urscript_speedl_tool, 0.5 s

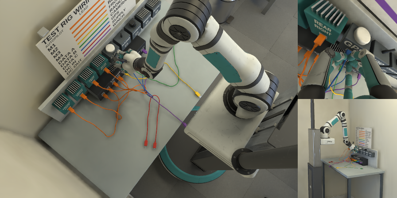R -118 1085 527, -58 66 48, 77 25 59, 15, tips 0 -14 141, 11 -4 140, 7 11 141, -7 17 143, -16 -12 143. Base. Camera 2126, 2 96 29, 100 -2 0

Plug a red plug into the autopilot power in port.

speedl(in_tool([-0.023, 0.001, -0.090, 0.11, -0.04, -0.09]), a=5)
rq_move(190)
set_thumb([0.000, -0.027, 0.009])
set_index([0.027, -0.008, 0.011])
set_middle([0.016, 0.020, 0.008])
set_ring([-0.016, 0.010, 0.006])
set_little([-0.018, 0.004, 0.007])
set_base([-0.001, 0.000, 0.000])
